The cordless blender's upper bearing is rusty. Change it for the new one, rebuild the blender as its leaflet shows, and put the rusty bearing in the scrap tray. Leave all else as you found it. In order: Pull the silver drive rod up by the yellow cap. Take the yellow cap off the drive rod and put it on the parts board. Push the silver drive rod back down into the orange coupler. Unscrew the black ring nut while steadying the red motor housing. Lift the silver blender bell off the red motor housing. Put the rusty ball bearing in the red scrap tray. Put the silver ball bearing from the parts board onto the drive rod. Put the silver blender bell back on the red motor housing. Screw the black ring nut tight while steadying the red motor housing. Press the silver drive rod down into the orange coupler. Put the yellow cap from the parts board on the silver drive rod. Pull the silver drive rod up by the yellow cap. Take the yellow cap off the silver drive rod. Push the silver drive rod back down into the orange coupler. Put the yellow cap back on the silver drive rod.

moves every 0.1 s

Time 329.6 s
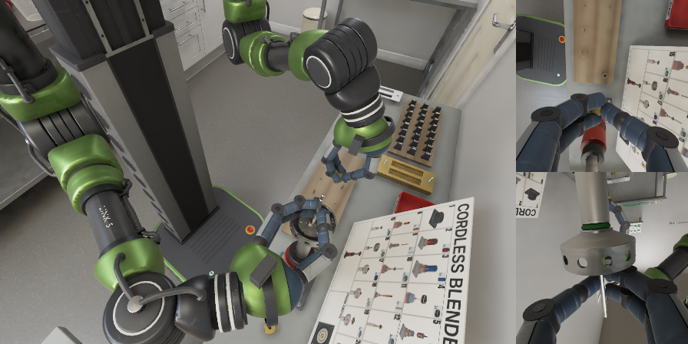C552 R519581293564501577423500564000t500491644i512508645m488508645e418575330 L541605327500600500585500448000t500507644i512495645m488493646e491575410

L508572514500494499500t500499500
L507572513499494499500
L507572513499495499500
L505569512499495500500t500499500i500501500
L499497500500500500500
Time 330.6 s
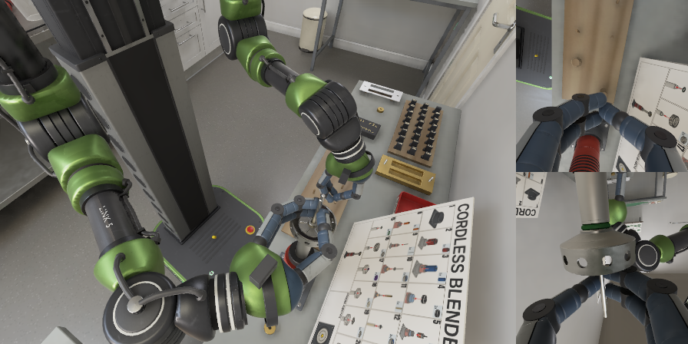C552 R519581293564501577423500564000t500491644i512508645m488508645e418575330 L544628330500600500588500453000t500505644i512496646m488494645e488575415

hold
Lt500499500i500501500m500501500
hold
Lm500501500
Lt500498499i500502499
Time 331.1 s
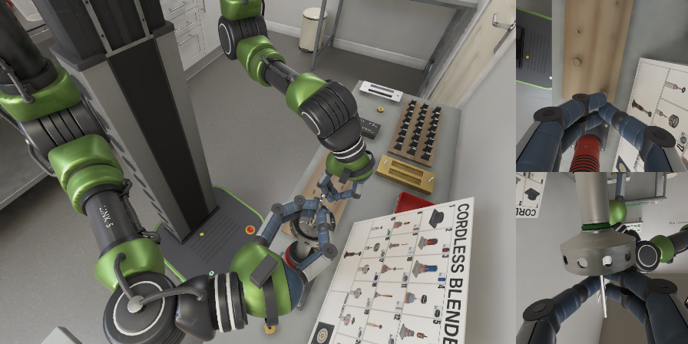C552 R519581293564501577423500564000t500491644i512508645m488508645e418575330 L544628331500600500588500453000t500505645i512496646m488494646e488575415

hold
L499492500t500501500i500499500m500499500
L498481498t500509501i500491501m500492501
L496465496t500516501i500484501m500486501
L495451495t500516501i500484501m500486501
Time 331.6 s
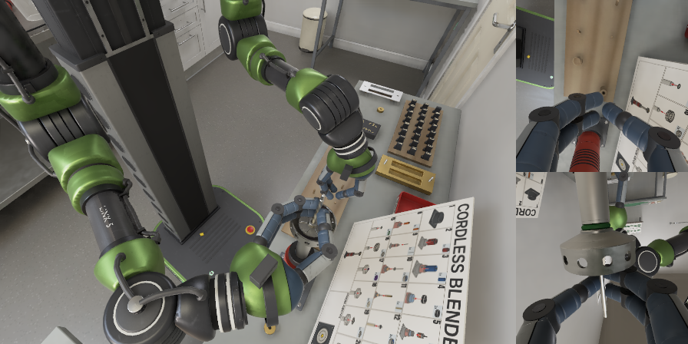C552 R519581293564501577423500564000t500491644i512508645m488508645e418575330 L544623330500600500588500453005t500512645i512490646m488489646e489575415

L494440494
L493434493
L492432493
L492431493
L492431494
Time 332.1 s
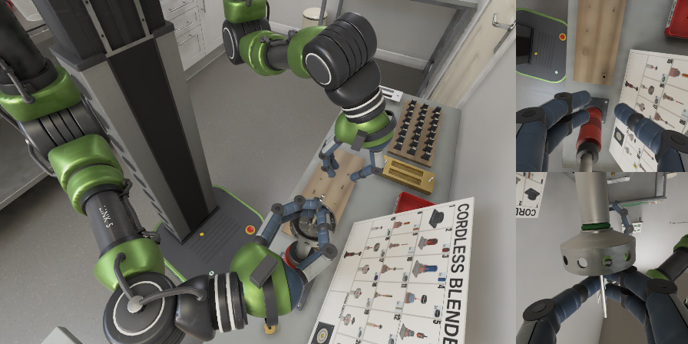C552 R519581293564501577423500564000t500491644i512508645m488508645e418575330 L541598327501600500588499453026t500522645i512479647m488479647e492574408

L492431493
L489434489500501500500
L486437484500502500500
L481445475500504500500
L476455466501506500500
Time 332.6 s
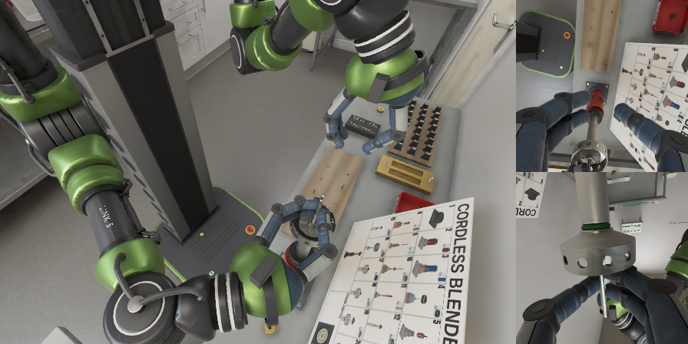C552 R519581293564501577423500564000t500491644i512508645m488508645e418575330 L537572321501600499588499452026t500522645i512479647m488479647e498572392

L472468459501507500500
L469480455500508500500
L469489454500508501500
L469494455499509500500
L474496460499508500500
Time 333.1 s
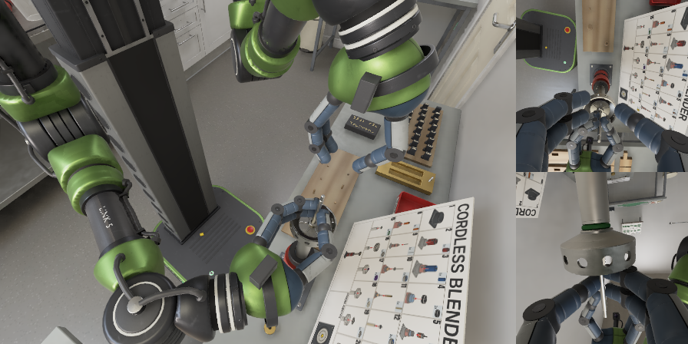C552 R519581293564501577423500564000t500491644i512508645m488508645e418575330 L526564304501600500582499443026t500522645i512479647m488479647e498566375

L478497468499506500500
L486498479499504500500
hold
L497499497
hold
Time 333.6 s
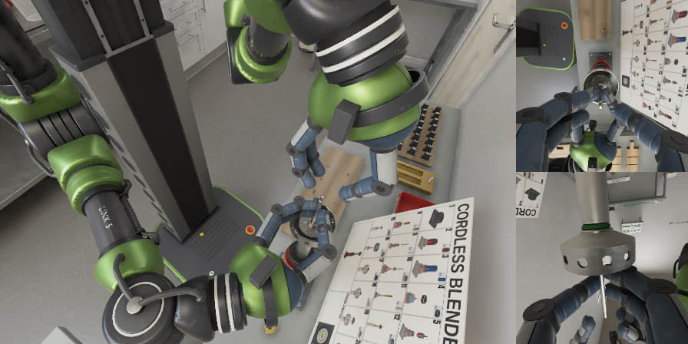C552 R519581293564501577423500564000t500491644i512508645m488508645e418575330 L520563294501600500578499438026t500522645i512479647m488479647e496564370

hold
L499503502t500498500i500502500m500503500
L500507502t500497499i500503499m500503499
L499511502t500490496i500508497m500508497
L499512502501500501500t500499500i500502500m500502500
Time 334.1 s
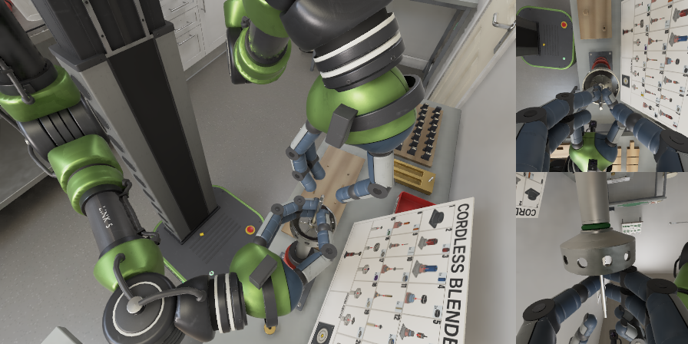C552 R519581293564501577423500564000t500491644i512508645m488508645e418575330 L520565294501600499578499438019t500519644i512482646m488483646e496564371

L499511502t500493498i500506498m500507498
L499510502t500502502i500499501m500499501
L500507502t500497499i500503499m500503499
Lt500492497i500507498m500507498
Lt500499500i500500501m500500501
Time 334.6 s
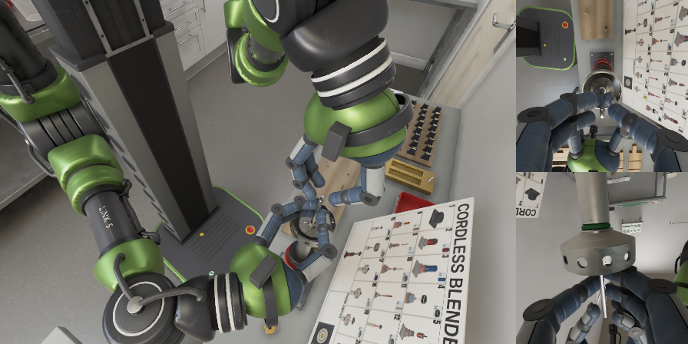C552 R519581293564501577423500564000t500491644i512508645m488508645e418575330 L520569295500600500578500438009t500514643i512487645m488487645e496565373

Lt500497500i500502500m500502500
Lt500506503i500495502m500494502
Lt500505502
hold
hold
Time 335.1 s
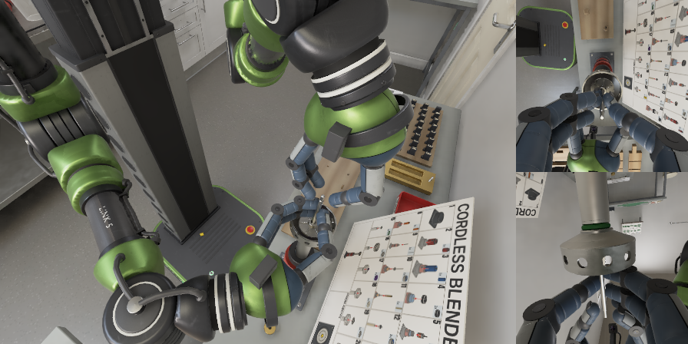C552 R519581293564501577423500564000t500491644i512508645m488508645e418575330 L520569295500600500578500438015t500517645i512485646m488484646e496565373

Lt500491500i500501500m500509499
Lm500510499
hold
hold
hold
Lt500498499m500503499
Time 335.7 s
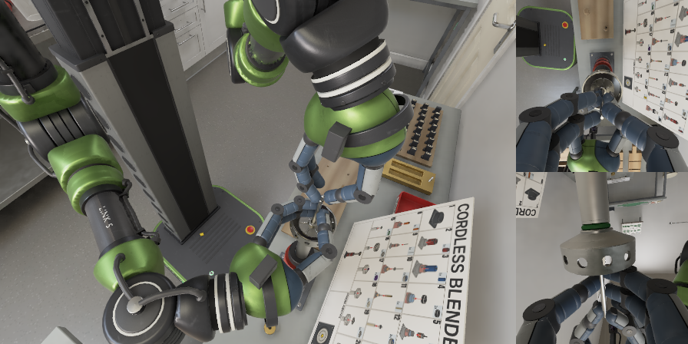C552 R519581293564501577423500564000t500491644i512508645m488508645e418575330 L520569295500600500578500438002t500508645i512486646m488493646e496565373

Lt500497499m500504499
Lt500497498m500505498
Lt500496498m500506498
hold
hold
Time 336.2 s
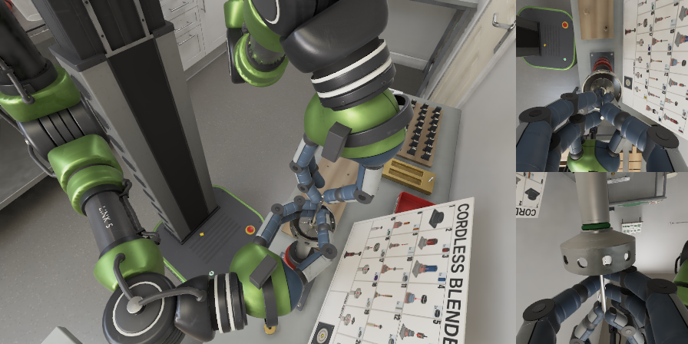C552 R519581293564501577423500564000t500491644i512508645m488508645e418575330 L520569295500600500578500438001t500507644i512486646m488494646e496565373

Rt500508497i500493497m500492497
Rt500501500i500499500m500499500
Rt500499500i500501500m500502500
Rt500498500i500503500m500503500
Rt500497499i500504499m500504499
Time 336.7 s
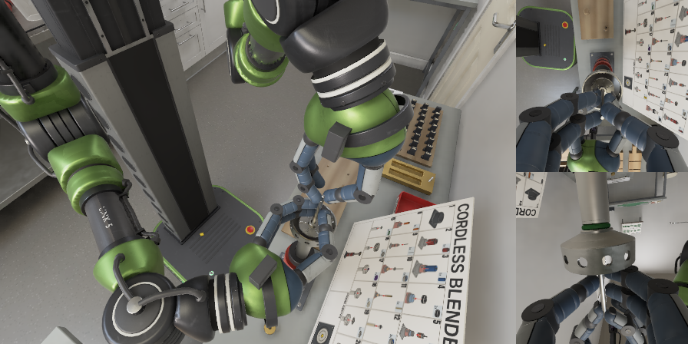C552 R519581293564501577423500564004t500489645i512510646m488510646e418575330 L520569295500600500578500438001t500507644i512486646m488494646e496565373

Rt500492500i500509500m500508500
Rt500483500i500517501m500517501
Rt500476501i500523501m500524501
Rt500473501i500526501m500526501
Ri500519500m500519500
